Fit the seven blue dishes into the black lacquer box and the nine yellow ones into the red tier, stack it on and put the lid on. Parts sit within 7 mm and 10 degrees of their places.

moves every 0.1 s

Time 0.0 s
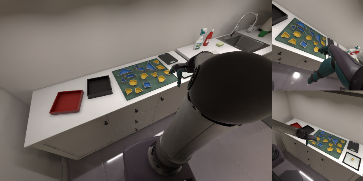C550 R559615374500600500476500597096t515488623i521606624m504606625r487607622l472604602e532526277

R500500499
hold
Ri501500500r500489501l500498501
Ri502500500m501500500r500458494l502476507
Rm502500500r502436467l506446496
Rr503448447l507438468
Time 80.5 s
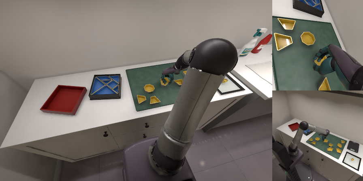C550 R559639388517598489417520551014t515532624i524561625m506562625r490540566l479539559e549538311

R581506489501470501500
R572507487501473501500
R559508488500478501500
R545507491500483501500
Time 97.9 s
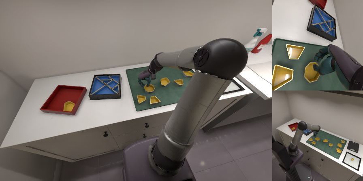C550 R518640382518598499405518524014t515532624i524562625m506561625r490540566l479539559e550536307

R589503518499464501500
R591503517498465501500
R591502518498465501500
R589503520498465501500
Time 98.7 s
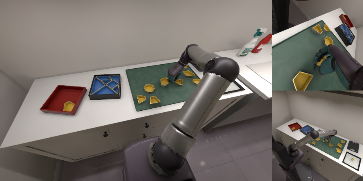C550 R572643396512599508413514452014t515532624i524562625m506561625r490540566l479539559e573561325

R538505509499484499500
R522502505499490499500
hold
hold
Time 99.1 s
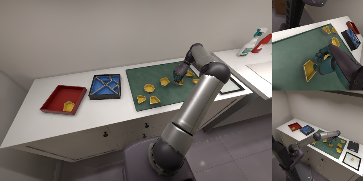C550 R582644398511599508421514440014t515532624i524562625m506561625r490540566l479539559e575569331

hold
R499499499
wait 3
R498499499
R497499499
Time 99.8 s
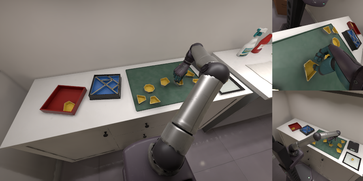C550 R582644398512599508422514439014t515532624i524562625m506561625r490540566l479539559e575569331

hold
hold
hold
hold
R497509498501501500500
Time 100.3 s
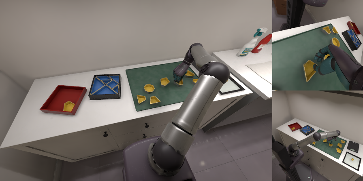C550 R581644398512599508422514439014t515532624i524562625m506561625r490540566l479539559e575569331

R495519498
R495525498
R497524499
R498516499
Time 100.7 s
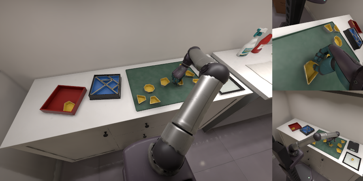C550 R580651398512599509421514440014t515532624i524562625m506561625r490540566l479539559e576570331

R499509499
hold
hold
hold
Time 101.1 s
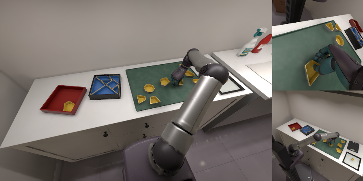C550 R580653398512599509421515440014t515532624i524562625m506561625r490540566l479539559e576571332

hold
Rt500504500i500495500m500495500
hold
Ri500495500m500495500
Rt500504500i500495500m500495500
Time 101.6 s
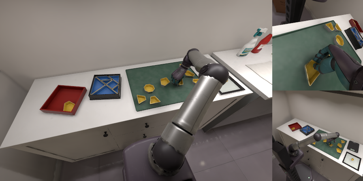C550 R580653398512599509421515440006t515536624i524557625m506556625r490540566l479539559e576571332

Ri500495500m500495500
Rt500504500i500495500m500495500
Rt500501500i500499500m500499500
Rt501509497i499496498m499497498r500500499l500500499
Rt502517493i498493496m499493495r500500497l500500497
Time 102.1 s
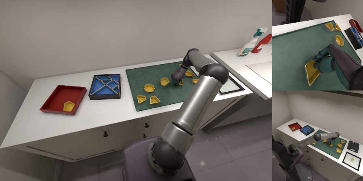C550 R580653398512599509421515440000t515538624i524553626m506553626r490540566l479539559e576571332

Rt503522490i497490495m499490494
R499492499t502520491r500500497l501501497
R500480499t502520492i498489496m499490495r500500497l501501498
R495466498500503500500l501501498
